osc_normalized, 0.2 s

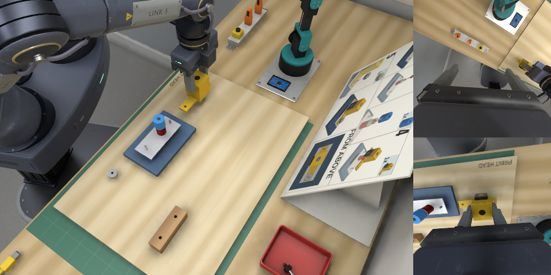R 461 16 841, 0 0 -100, 39 92 0, 41. L 513 253 1021, 0 0 -100, 0 -100 0, 110. Base. Camera 604 -531 1459, -12 53 -84, 98 19 -2

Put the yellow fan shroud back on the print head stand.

[-0.007, -0.034, 0.246, 0.000, 0.000, 0.000, 0.43, 0.000, 0.000, 0.000, 0.000, 0.000, 0.000, -1.00, 0.000, 0.000, 0.000]
